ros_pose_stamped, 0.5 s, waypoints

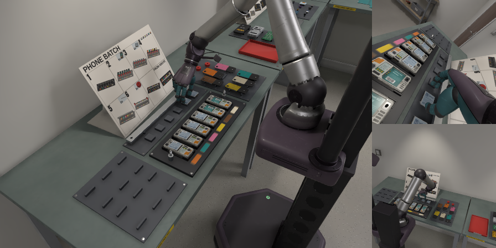R 505 2 35, 3 0 -100, 0 100 0, 45, tips 15 17 124, 23 77 125, 7 77 125, -10 40 66, -22 39 59. Camera 5 819 737, 39 -64 -67, -85 -52 0
pose: {position: {x: 0.5049, y: 0.0017, z: 0.0355}, orientation: {x: -0.001, y: 1.000, z: 0.000, w: 0.015}}
gripper: {position: 0.0452}
thumb: {thumb_x: 0.0147, thumb_y: 0.0167, thumb_z: 0.1245}
index: {index_x: 0.0235, index_y: 0.0769, index_z: 0.1254}
middle: {middle_x: 0.0068, middle_y: 0.0769, middle_z: 0.1251}
ring: {ring_x: -0.0099, ring_y: 0.0402, ring_z: 0.0657}
little: {little_x: -0.0215, little_y: 0.0391, little_z: 0.0591}

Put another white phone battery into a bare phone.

pose: {position: {x: 0.5201, y: -0.0071, z: 0.0114}, orientation: {x: -0.001, y: 1.000, z: -0.001, w: 0.001}}
thumb: {thumb_x: 0.0148, thumb_y: 0.0161, thumb_z: 0.1245}
index: {index_x: 0.0234, index_y: 0.0767, index_z: 0.1253}
middle: {middle_x: 0.0068, middle_y: 0.0776, middle_z: 0.1251}
ring: {ring_x: -0.0099, ring_y: 0.0402, ring_z: 0.0658}
little: {little_x: -0.0213, little_y: 0.0392, little_z: 0.0586}
